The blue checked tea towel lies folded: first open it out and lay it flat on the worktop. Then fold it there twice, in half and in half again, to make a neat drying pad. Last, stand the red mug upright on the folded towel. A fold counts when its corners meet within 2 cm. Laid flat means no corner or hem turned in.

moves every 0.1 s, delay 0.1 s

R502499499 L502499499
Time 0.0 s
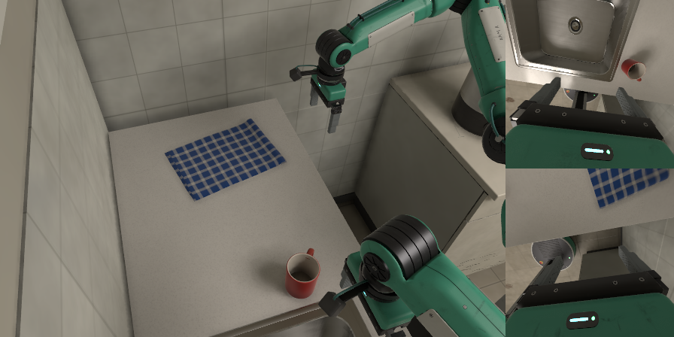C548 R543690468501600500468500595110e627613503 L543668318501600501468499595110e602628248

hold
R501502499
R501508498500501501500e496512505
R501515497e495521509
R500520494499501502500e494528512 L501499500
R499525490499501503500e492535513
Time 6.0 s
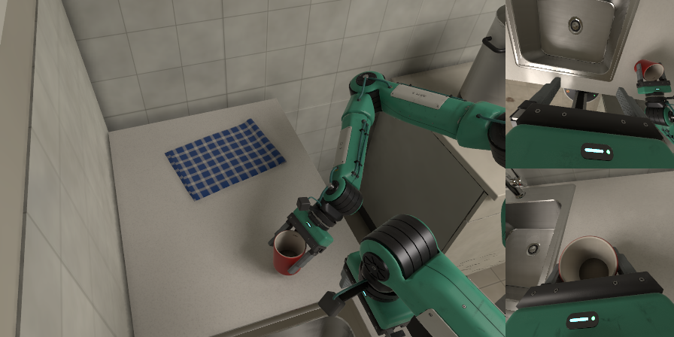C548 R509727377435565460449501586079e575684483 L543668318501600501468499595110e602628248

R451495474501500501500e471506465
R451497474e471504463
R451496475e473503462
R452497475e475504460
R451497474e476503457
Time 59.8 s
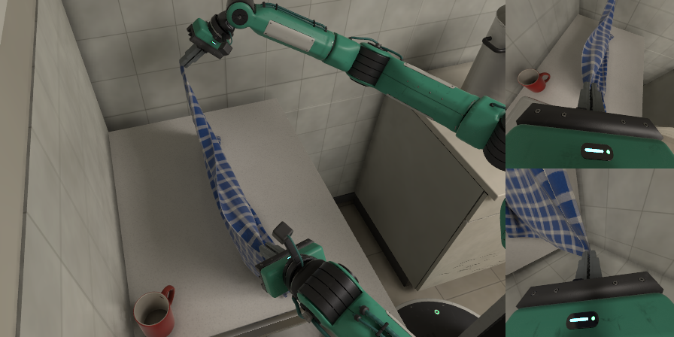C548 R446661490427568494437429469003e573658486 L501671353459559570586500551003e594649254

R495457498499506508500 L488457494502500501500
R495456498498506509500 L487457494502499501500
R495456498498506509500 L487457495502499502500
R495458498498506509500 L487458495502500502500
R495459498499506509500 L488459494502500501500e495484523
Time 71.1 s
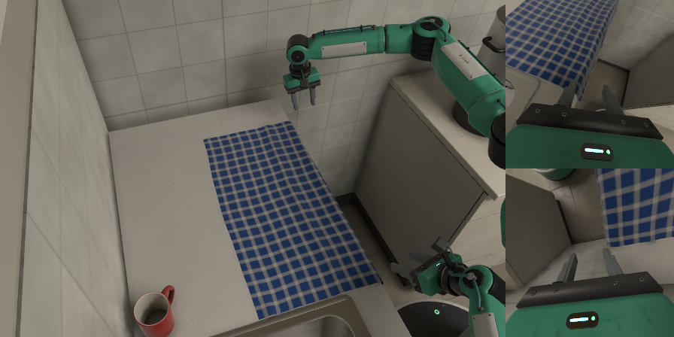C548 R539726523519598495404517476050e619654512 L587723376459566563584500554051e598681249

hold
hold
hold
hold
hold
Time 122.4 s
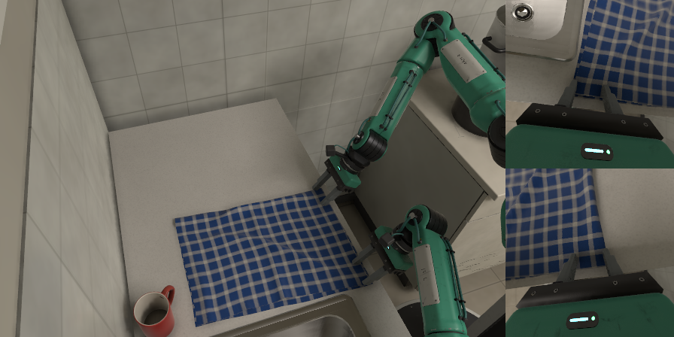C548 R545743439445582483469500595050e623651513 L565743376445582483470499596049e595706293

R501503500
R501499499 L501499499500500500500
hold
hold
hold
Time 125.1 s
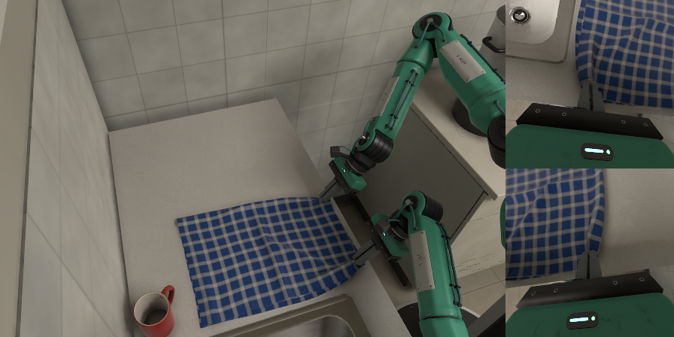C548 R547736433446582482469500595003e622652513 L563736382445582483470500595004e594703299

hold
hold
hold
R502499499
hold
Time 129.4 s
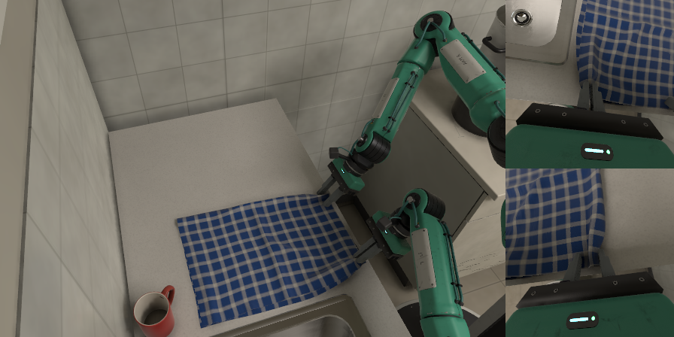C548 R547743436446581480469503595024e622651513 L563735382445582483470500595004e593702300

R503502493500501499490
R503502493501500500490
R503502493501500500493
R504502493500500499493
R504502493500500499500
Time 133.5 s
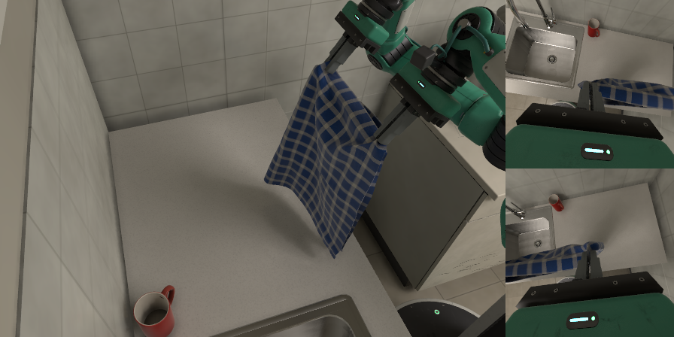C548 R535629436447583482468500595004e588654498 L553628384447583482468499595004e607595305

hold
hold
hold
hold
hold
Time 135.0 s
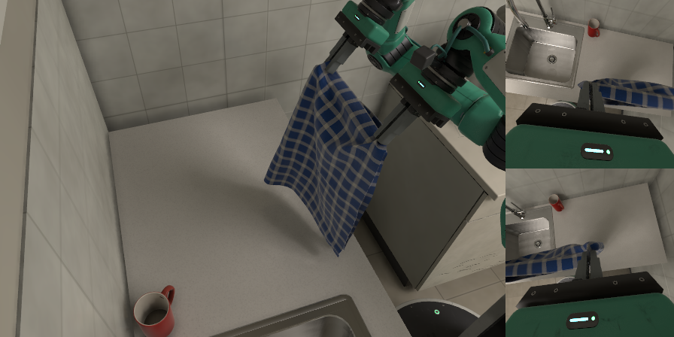C548 R535629436447583482468500595004e588654498 L553628384447583482468499595004e607595305

hold
hold
hold
hold
hold
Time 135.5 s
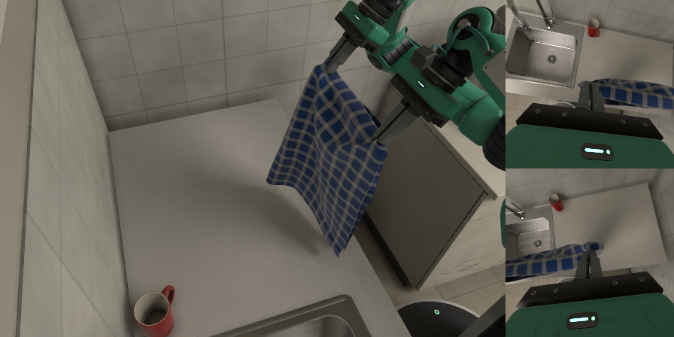C548 R535629436447583482468500595004e588654498 L553628384447583482468499595004e607595305

hold
hold
hold
hold
hold
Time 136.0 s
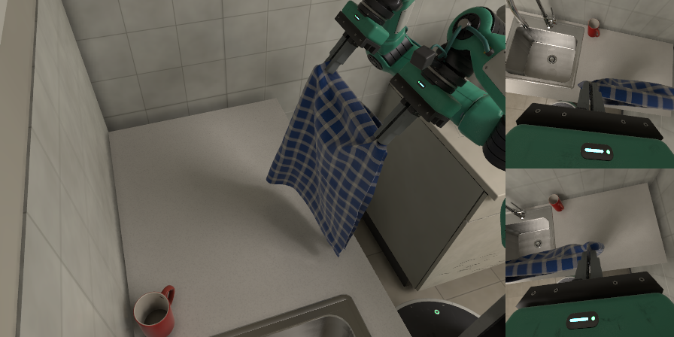C548 R535629436447583482468500595004e588654498 L553628384447583482468499595004e607595305

hold
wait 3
R505502499 L506503498
R510506499500500501500 L510506498
R515510500 L515509499499500501500
R519512501500500501500 L518510500
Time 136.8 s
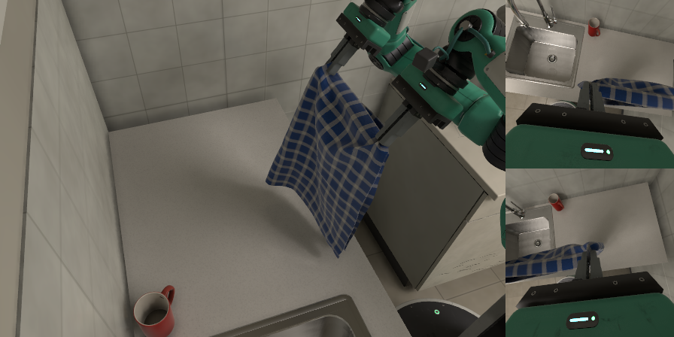C548 R537631436447583482468500595004e592655501 L555630384447583482468499595004e607595304

R520513501500500501500 L520511500499500501500
R520514500 L519511499499500501500
R519514499499499501500 L519511499
R518515499 L517512499500500501500
R512517498500500501500 L511514498
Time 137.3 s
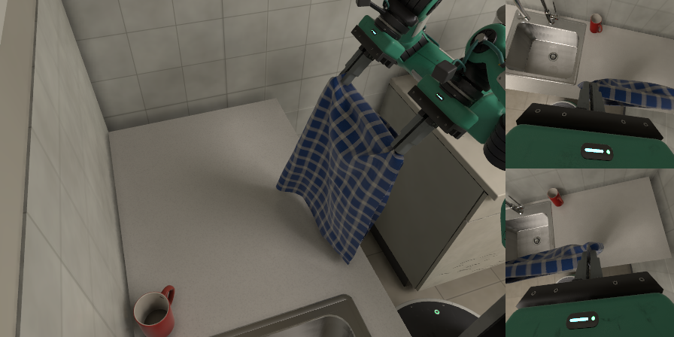C548 R546638436445581481468500595004e607655508 L564636385445582482468500595004e607595303

R503519495500500501500 L502516495e498503499
R489516492 L489514492e496505497
R478512490 L478511490
R470508488 L470508488
R467505487501500500500 L467505487
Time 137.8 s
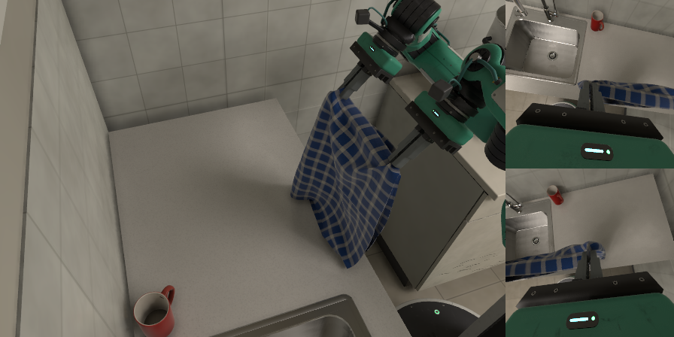C548 R541646434445581481468500595004e606656508 L559644382445581482468500595004e604598300

R467503487 L467503487
R468503487501500500500 L468502488500500500500
R468504488 L468503488
R467505488 L468505488500500500500e493510499
R466509487 L467509487e493511500
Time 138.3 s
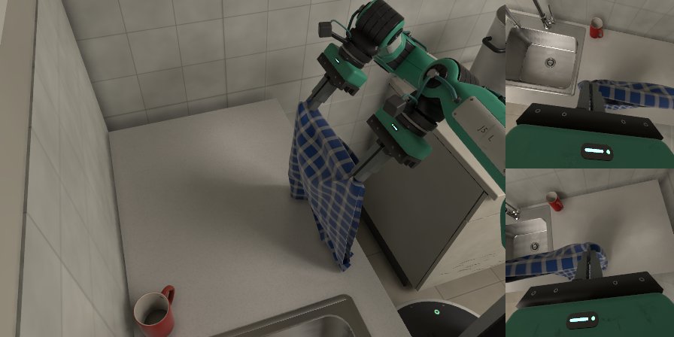C548 R523649427446582482468500595004e589659499 L541646376445582482468500595004e600604298

R466513487500500501500 L467513487e491514500
R466517487499500502500 L466517487500500502500e489518500
R466520487499500503500 L466520487e489518501
R466526487499500504500 L466527487500500504500
R465533487499500505500 L465533487500500505500
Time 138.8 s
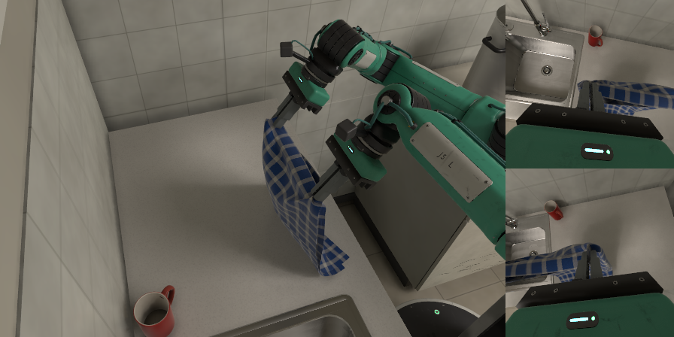C548 R504658421444581481468500595004e581664493 L522655369444581481467499595004e595612297

R465537487499500506500 L465537487500501506500
R465538487498500506500 L465538487500501506500
R465538486498499506500 L465538487500500507500e489526504
R466536487498499506500 L466536488500500506500e490526506
R472530489499500505500 L472530490500500505500e492524506
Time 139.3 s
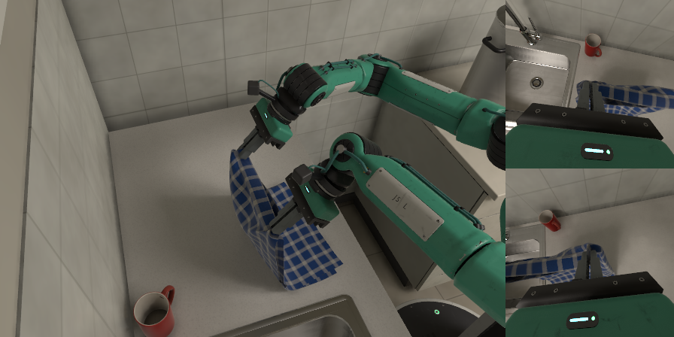C548 R485678414437575478467500595004e576672489 L503675362436575481467496594004e590625296

R479522492499500504500e493509492 L480523493500500504500
R490511495 L490512496
hold
R503498499
hold
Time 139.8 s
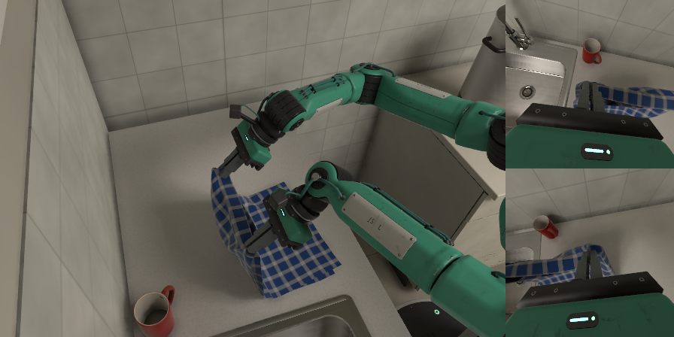C548 R477686412434572478468500595004e575674487 L495684360433572481467495594004e588630297

hold
hold
R501499499 L501499499
hold
hold
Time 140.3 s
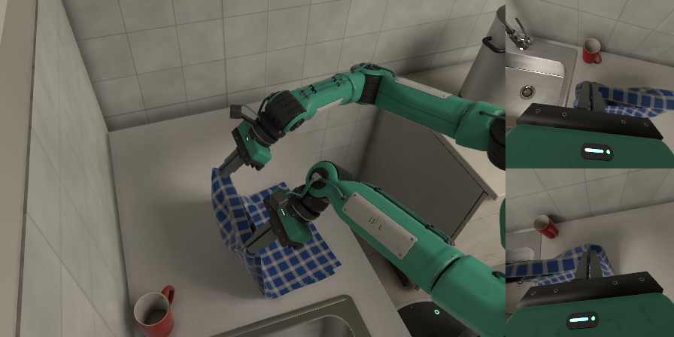C548 R477686411434572478468500595004e575675486 L495684360433572481467495594004e588630297

R501498500
R501496500e499498498 L501496499e499500501
R501490499e499493498 L501491499e500495501
R502484499e499486499 L502485498e499488501
R502479499e499481499 L503480499e500484502
R502474499e498478499 L502474499e500479502
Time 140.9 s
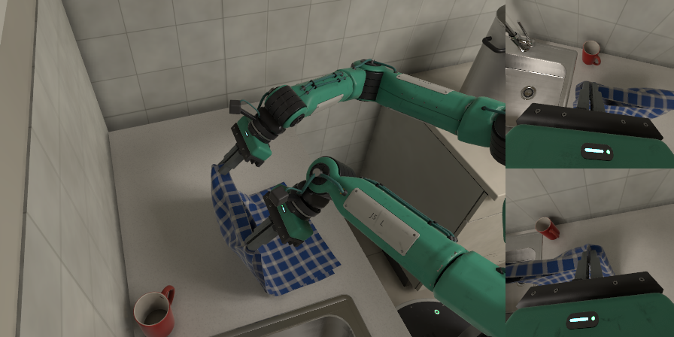C548 R477681411434572478468500595004e575669486 L495678359433572481468495594004e588625297

R502470500e497477498 L502470499e500478502
R502471499e498477498 L501471499e500478502
R501473499e498477498 L501473499e500479502
R501476499e499478498 L502476499e499480502
R501474499e499477499 L502475499e500479502
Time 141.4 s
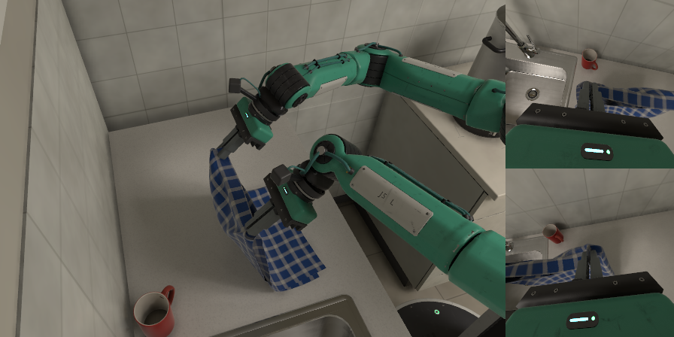C548 R476667412434572478468500595004e574656486 L494664359433572481467495594004e588612297

R502477499e499478499 L502477499e499480502
R502475500e499478499 L502475499e499479502
R502476500e499478499 L502476499e499480502
R502474499e498478498 L502475499e499479502
R502475499e498477498 L502475499e499479503
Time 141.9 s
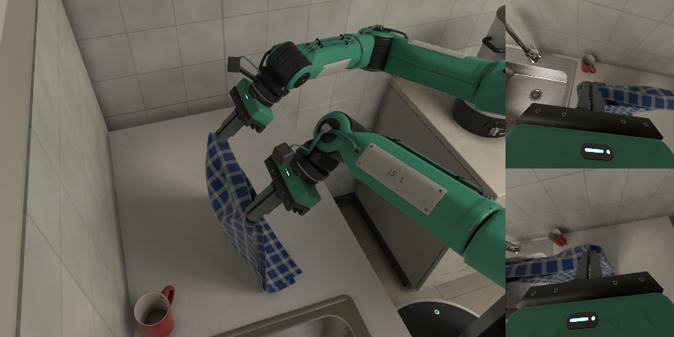C548 R477655412434572478468500595004e574644486 L495652359433572481468495594004e588599297

R502475499e499477499 L502475499e499479503
R502475499e499477499 L502475499e499480503
R502475499e498478498 L502476499e499480503
R502477499e499479498 L502477499e499481503
R501480499e499478499 L502480499e499481503
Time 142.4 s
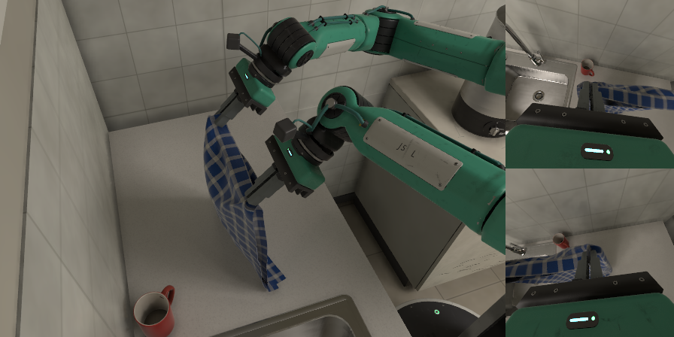C548 R477643411434572478468500595004e575632486 L494640359433572481468495594004e588587297

R502485499e500483499 L502485499e499486503
R502491500e499491499 L502492499e499494503
hold
hold
hold
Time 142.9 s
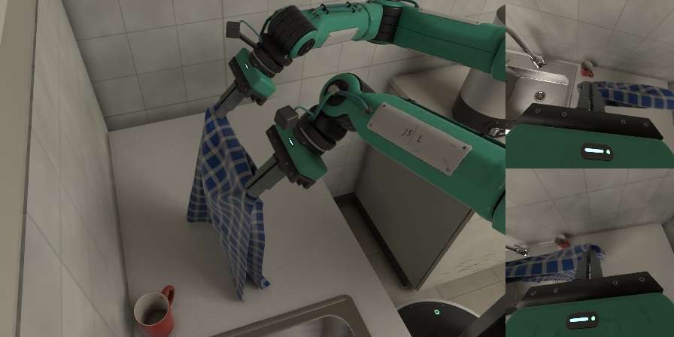C548 R477639412434572478468500595004e575627487 L494637360433572481468495594004e588583297

hold
hold
hold
L502498499
hold
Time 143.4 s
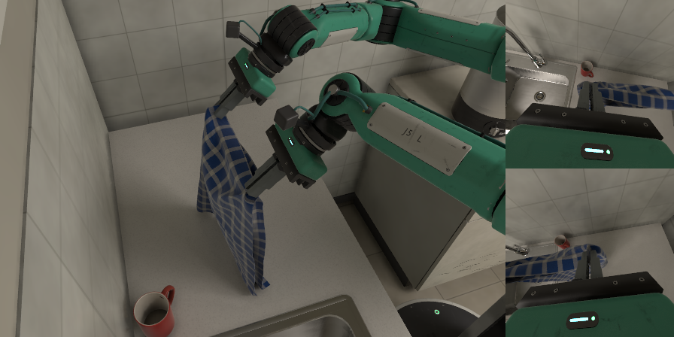C548 R477639412434572478468500595004e575627487 L495637359433572481467495594004e588583297

hold
hold
hold
hold
hold
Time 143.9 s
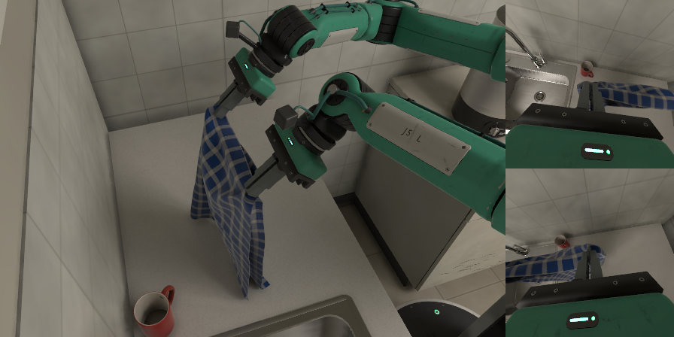C548 R477639412434572478468500595004e575627487 L494637360433572481467495594004e588583297

hold
hold
hold
hold
hold
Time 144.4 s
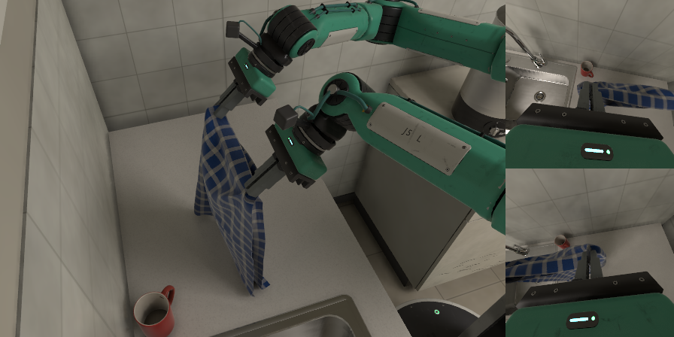C548 R477639412434572478468500595004e575627487 L494637360433572481467495594004e588583297

hold
hold
hold
hold
hold
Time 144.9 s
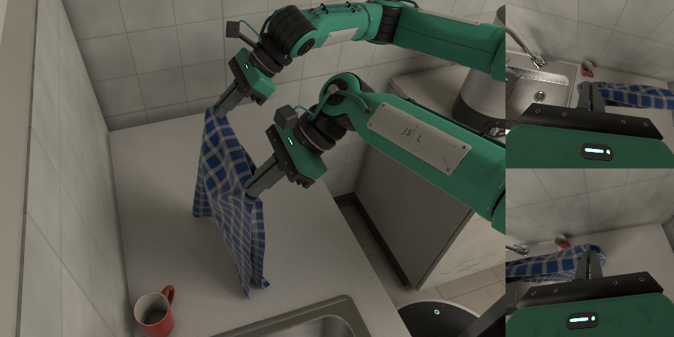C548 R477639412434572478468500595004e575627487 L494636360433572481467495594004e588583297

hold
hold
hold
hold
hold
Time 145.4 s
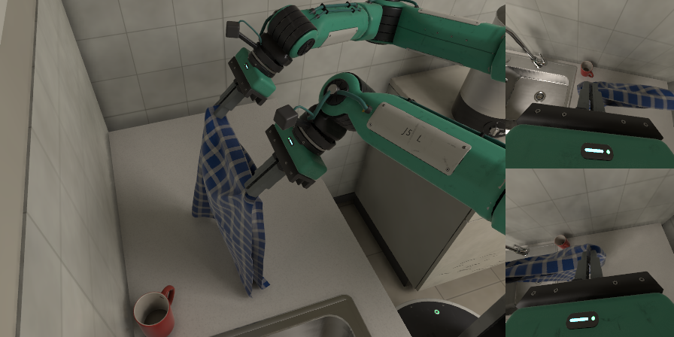C548 R477639412434572478468500595004e575627487 L494636359433572481467495594004e588583297

hold
hold
hold
hold
R506488500501500496500 L507488500502500497500
R512477501501500492500 L512477501504501493500
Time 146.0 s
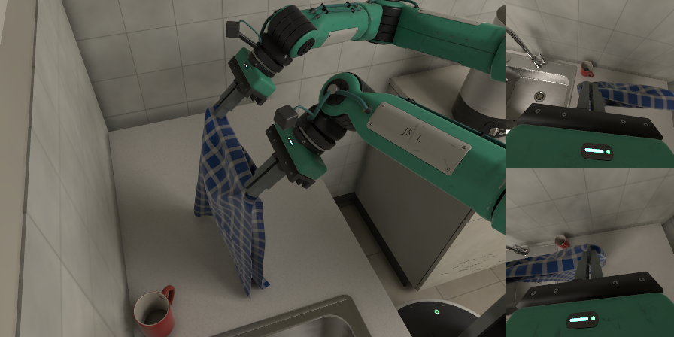C548 R477638412436573478468500595004e574627486 L495635360435573481467495594004e588582297

R520469502501499488500 L519469502506501489500
R526471504502499485500 L526470504507501485500
R531478506503499483500 L532477507508502483500e502494497
R533489508503499483500 L534488508507502483500e501498498
R535496509502498483500 L535495509507502482500e499503499
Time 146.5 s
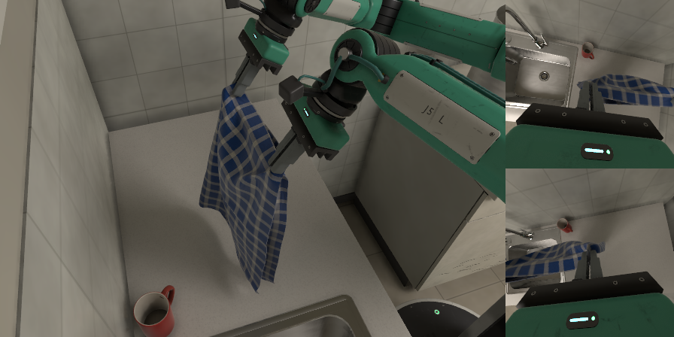C548 R490626414457588480467506594004e571621484 L508623363455589493469491595004e590577293

R535499510502498483500 L535498510507502482500e498507499
R535499510502498483500 L536498509507501482500e497508499
R536499509502498483500 L537498509507502482500e497509499
R536498508502498483500 L536498508508502482500e496510499
R536498509503498483500e503492504 L536498508508502482500e496511499
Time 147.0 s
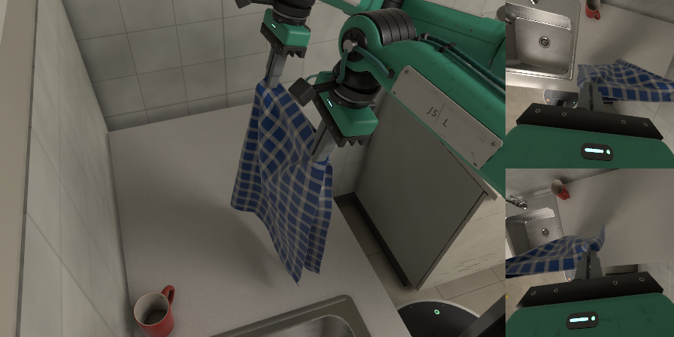C548 R508626420486597482466512593004e573618486 L525622368485599507469488594004e589580290

R535499509503499483500e506487507 L536498508507501482500
R536499509502499484500e508484509 L536499509507502482500
R535499510502498484500e509486509 L536499510507502482500
R535499510501498484500e509489508 L535499509507502482500e496508503
R535502509501498484500e511488509 L535500509507502482500e496519500
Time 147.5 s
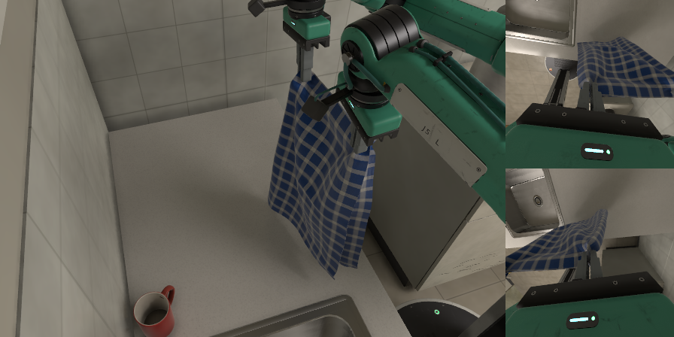C548 R523626424511598486467517593004e576612490 L541621373514597519468486594004e588585288

R534503509501498486500e514486510 L534502508508503483500
R533502509501497487500e515485511 L533502508508503483500
R532503509500497488500e515486510 L532502507507503483500
R527503507500498489500e512488508 L527502506506502486500
R521502506500499492500e510490506 L521502505504502490500
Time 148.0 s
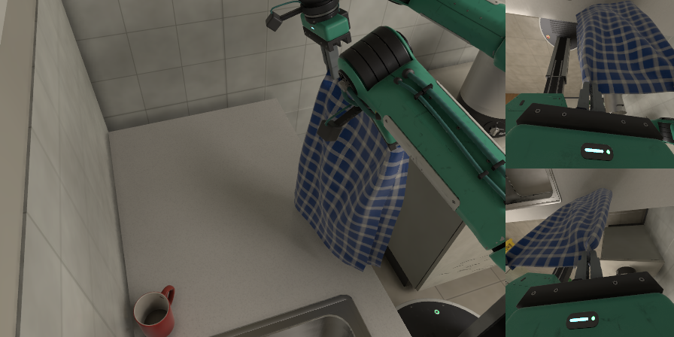C548 R540628430536592487468525592004e585604496 L558623378545584531468482593004e585597286

R512501503e504494502 L512500502502501494500
R506500501500500498500e501497500
R502499500500500499500e499498499
Re497500498
hold
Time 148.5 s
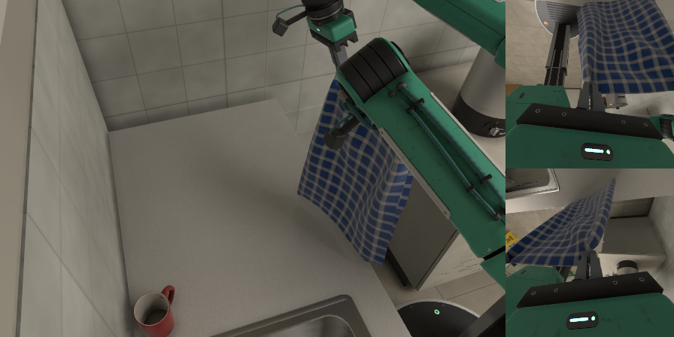C548 R543628430540591488469526591004e587602497 L561623379549581532468482593004e585599286

hold
hold
hold
hold
hold
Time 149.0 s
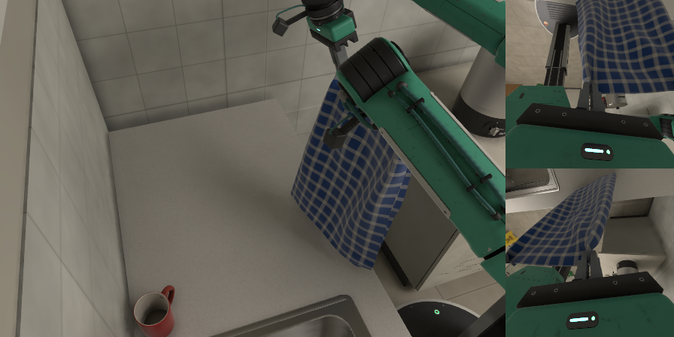C548 R543628431540591488469526591004e587602497 L561623379549581532468482593004e585599286

hold
hold
hold
hold
hold
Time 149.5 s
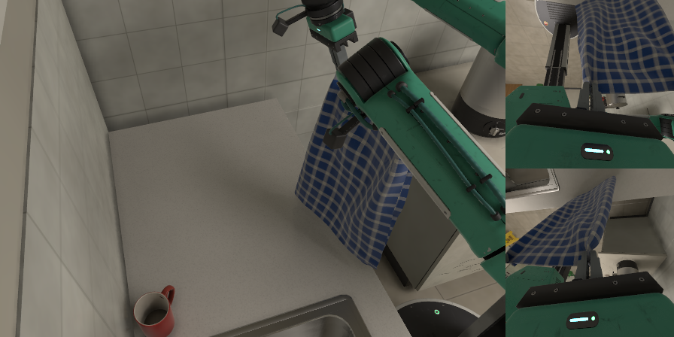C548 R543628431540591488469526591004e587602497 L561623379549581532468482593004e585599286

hold
hold
hold
hold
hold
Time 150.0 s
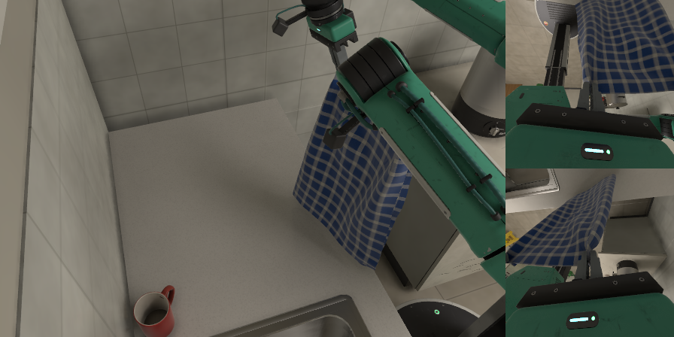C548 R543628431540591488469526591004e587602497 L561623379549581532468482593004e585599286

hold
hold
hold
hold
hold
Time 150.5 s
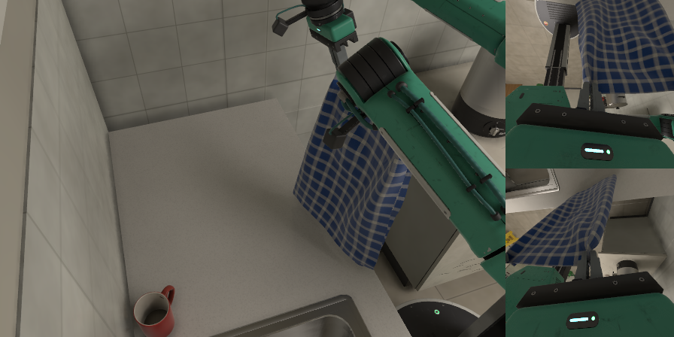C548 R543628431540591488469526591004e587602497 L561623379549581532468482593004e585599286

hold
hold
hold
hold
hold
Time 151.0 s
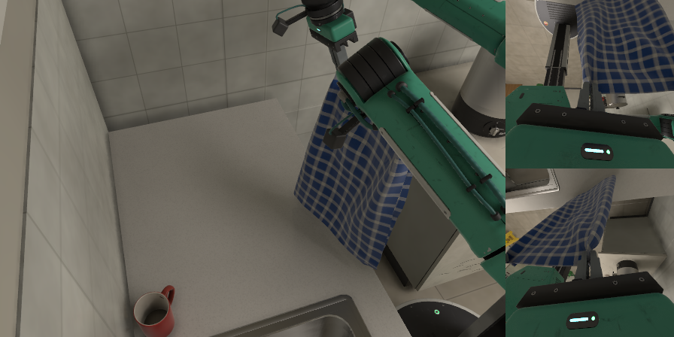C548 R543628431540591488469526591004e587602497 L561623379549581532468482593004e585599286

hold
hold
hold
hold
hold
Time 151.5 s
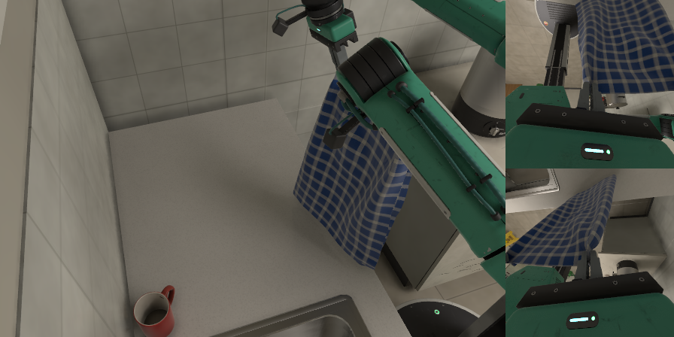C548 R543628431540591488469526591004e587602497 L561623379549581532468482593004e585599286

hold
hold
R501502498 L499502497500501501500
R502504497500501500500 L496506495501502501500
R502507495501503500500 L493509493501503501500
R502508494501503499500 L491512492501503501500
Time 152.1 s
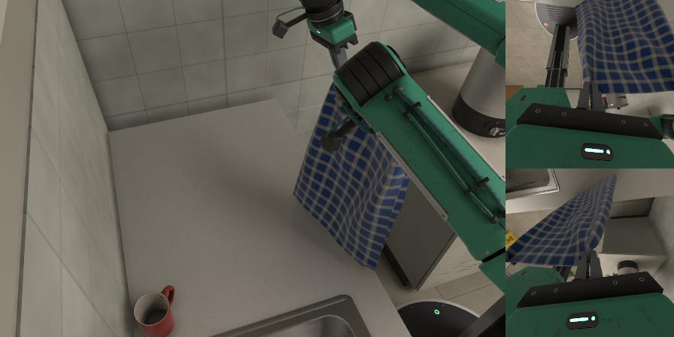C548 R543629430540591488470526592004e587603497 L559625378549581532470481593004e585600286

R502509494500503499500 L491513491501503501495
R502509494500503499500 L491513491501503501500
R501509494500503500500 L490512492501503502500
R498508493500503500500 L488512492501503502500
R490509492500502501500 L483511491502502504500
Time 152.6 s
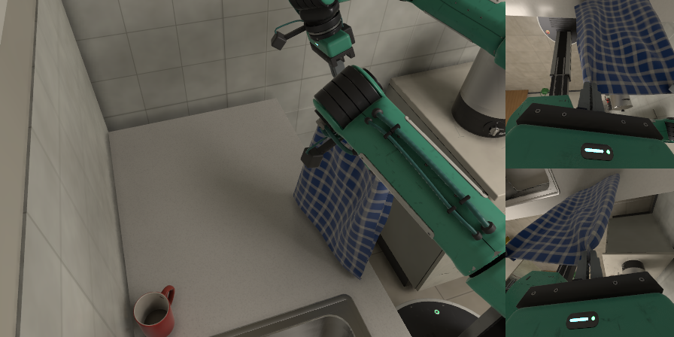C548 R543635427541590486476525594004e586604497 L552633374549581531476479595002e584605287

R481510490501501501500 L477511489502500506500
R474509488501500502500 L473510488503499507500
R470508488501500502500 L472510488503498507500
R470508489501500502500e478496481 L472509489504498508500
R471509489501500503500e480494481 L473509490503498508500
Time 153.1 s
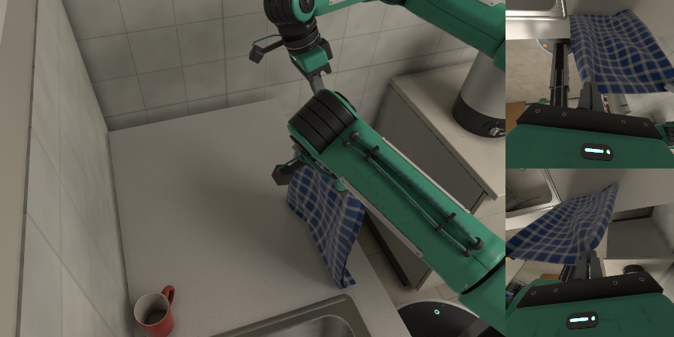C548 R529640421539591487476523594004e577603489 L538639368539585536477471593002e584607286

R470513489500500505500 L474512490503497509500e499500501
R469517489500499506500 L474518490502496510500
R468523489500499507500 L474523490501495511500
R467527488500500508500 L475528490500494511500
R467530489500500508500 L475529490500494511500
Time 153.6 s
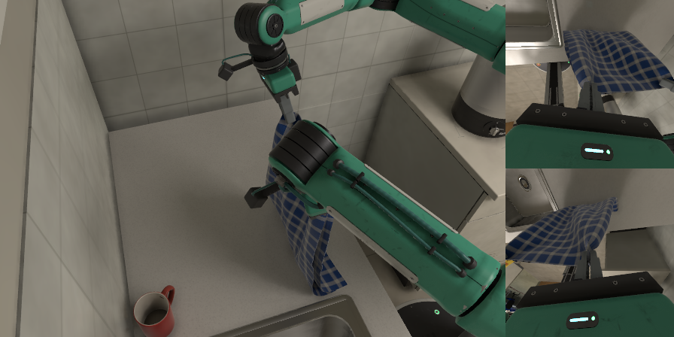C548 R512651416530595488474521594004e568603480 L523649363521589540475465590002e585610284

R467531489499499509500 L475530491500494511500
R467534488499499510500 L474534490499493513500
R465537487498500512500 L473537490498493514500e500513499
R465539487498500513500 L472538490497492514500
R466538488498500513500 L472537490496492514500
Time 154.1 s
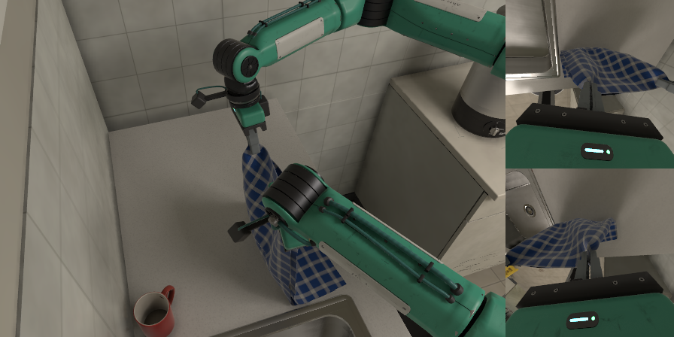C548 R495668410516598486470518594004e562607474 L510666359499592539473462588002e585616281

R471533489498500511500 L477533492496493513500
R478524491499500508500e491508486 L484523494497495510500
R489512495499500505500 L493512496
L499503498500499502500
hold
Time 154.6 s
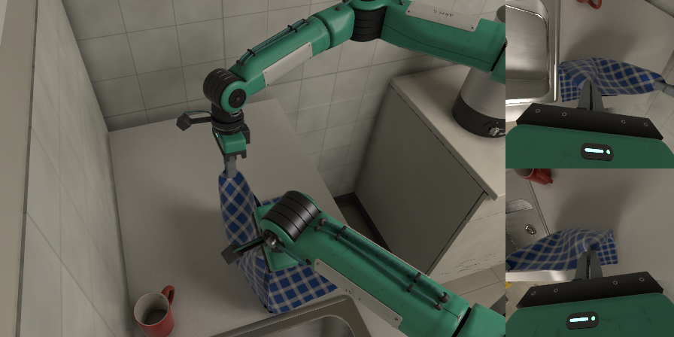C548 R483681406502599484468516593004e558612468 L500679356481592533470462588002e585622281

hold
hold
hold
hold
hold
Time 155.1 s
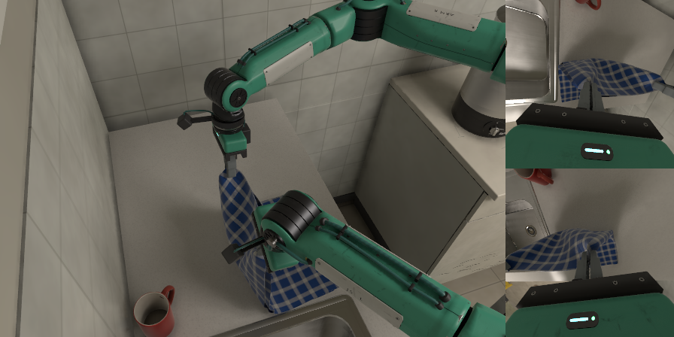C548 R483681406502599484468516593004e558612468 L500679356481592533470462588002e585622281

hold
hold
hold
hold
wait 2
R501499499500500501500 L502499499503498503500
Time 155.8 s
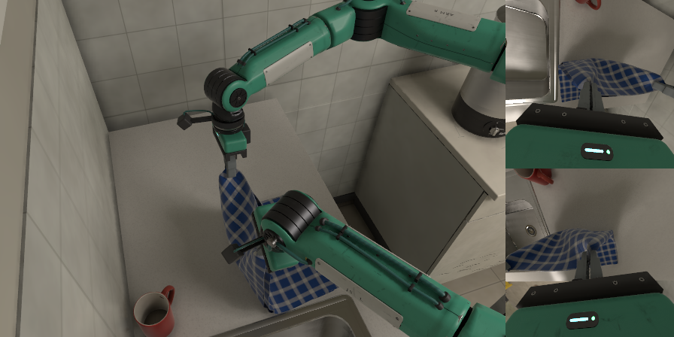C548 R483681406502599484468516593004e558612468 L500679356481592533470462588002e585622281

R501499499500500502500 L501499499506496506500
R501498499501501502500 L500500498510494509500e505508478
R500498498501501503500 L500499498512492511500
R499499498500500503500 L500500498513491511500
R500500499500500503500 L501500499513491511500
